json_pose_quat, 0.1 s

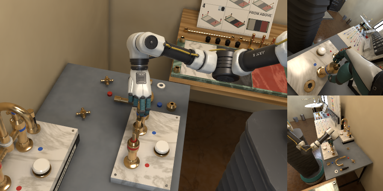R 406 -330 160, 0 0 -100, -3 100 0, 51, tips 15 14 125, 23 79 125, 6 80 126, -10 40 66, -21 39 59. Base. Camera 531 430 938, -12 -72 -69, -99 8 8
{"arm": {"position": [0.406, -0.330, 0.160], "rotation": [0.000, -0.016, 1.000, 0.000], "gripper": 0.051, "thumb": [0.015, 0.014, 0.125], "index": [0.023, 0.079, 0.125], "middle": [0.006, 0.080, 0.126], "ring": [-0.010, 0.040, 0.066], "little": [-0.021, 0.039, 0.059]}, "base": [0.000, 0.000, 0.000]}

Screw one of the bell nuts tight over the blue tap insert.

{"arm": {"position": [0.406, -0.329, 0.160], "rotation": [0.000, -0.015, 1.000, 0.000], "gripper": 0.045, "thumb": [0.015, 0.019, 0.125], "index": [0.023, 0.074, 0.125], "middle": [0.006, 0.075, 0.126], "ring": [-0.010, 0.041, 0.065]}}
